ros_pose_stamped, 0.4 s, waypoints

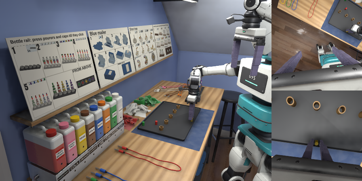R 371 -214 912, 0 0 -100, -56 -83 0, 25. L 331 173 1337, 0 0 -100, 0 -100 0, 128. Base. Camera 886 967 1548, -11 -93 -34, -99 12 0
right_pose: {position: {x: 0.3707, y: -0.2142, z: 0.9116}, orientation: {x: -0.956, y: 0.295, z: 0.000, w: 0.001}}
right_gripper: {position: 0.0246}
left_pose: {position: {x: 0.3306, y: 0.1726, z: 1.3375}, orientation: {x: 1.000, y: 0.001, z: 0.000, w: 0.001}}
left_gripper: {position: 0.1280}
base: {forward: 0.0000, left: 0.0000, turn_left: 0.000}

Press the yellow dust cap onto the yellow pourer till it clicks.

right_pose: {position: {x: 0.3697, y: -0.2144, z: 0.9053}, orientation: {x: -0.957, y: 0.290, z: 0.000, w: 0.001}}
right_gripper: {position: 0.0076}
left_pose: {position: {x: 0.3306, y: 0.1727, z: 1.3374}, orientation: {x: 1.000, y: 0.001, z: 0.000, w: 0.001}}
base: {forward: -0.0003, left: -0.0001, turn_left: 0.000}
